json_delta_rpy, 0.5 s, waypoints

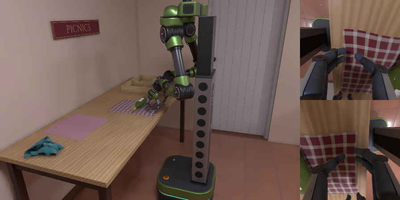R 258 -99 48, 0 0 -100, -100 1 0, 21, tips 0 -20 145, 12 18 146, -12 18 147. L 262 92 49, 0 0 -100, 100 -1 0, 21, tips 0 20 146, 12 -18 147, -12 -18 146. Base. Camera -307 1659 726, 33 -88 -34, -94 -34 -3

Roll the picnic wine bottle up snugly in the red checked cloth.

{"right": {"position": {"x": 2.1, "y": -0.3, "z": -29.2}, "rotation": {"roll": 0.0, "pitch": 0.0, "yaw": 0.5}, "thumb": {"thumb_x": 0.0, "thumb_y": -0.3, "thumb_z": 0.1}, "index": {"index_x": 0.0, "index_y": 0.1, "index_z": 0.0}, "middle": {"middle_x": 0.0, "middle_y": 0.1, "middle_z": 0.6}}, "left": {"position": {"x": 4.5, "y": -1.2, "z": -31.9}, "rotation": {"roll": 0.0, "pitch": 0.1, "yaw": -0.5}, "grip": 0.17, "thumb": {"thumb_x": 0.0, "thumb_y": 0.3, "thumb_z": 0.1}, "index": {"index_x": 0.0, "index_y": -0.4, "index_z": 0.1}, "middle": {"middle_x": 0.0, "middle_y": -0.4, "middle_z": 0.1}}, "base": {"forward": 0.0, "left": -0.2, "turn_left": 0.0}}
